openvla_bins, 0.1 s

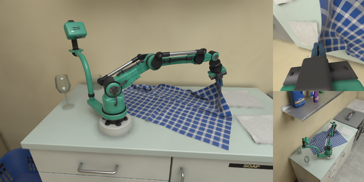R 437 -37 861, 45 71 54, -89 39 24, 2. Camera 484, -2 -90 -44

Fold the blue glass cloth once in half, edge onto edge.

134 130 130 137 140 128 20
